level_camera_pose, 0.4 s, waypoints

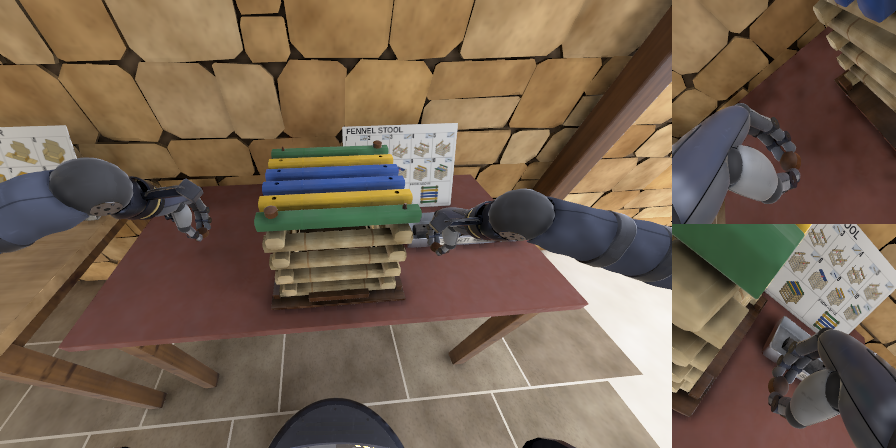R 240 413 340, 1 100 0, -8 0 100, 17, tips 15 32 124, 24 62 125, 6 64 125, -10 43 56, -22 42 51. L -304 365 343, 0 100 1, 8 1 -100, 16, tips 15 -31 124, 24 -63 125, 6 -62 125, -10 -43 56, -22 -42 50. Base. Head -1 45. Camera 568, 0 71 71, 100 0 0
R560603335501600500492500600017t500500500i500500500m500500500r500500500l500500500 L424591336500600501508501400016t500500500i500500500m500500500r500500500l500500500 B500500500 E500500

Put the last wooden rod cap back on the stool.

R557575334501600500492500600002t501511497i499495499m500495498 L436560351500600500508500400001t501488496i499506498m500506498l501501501
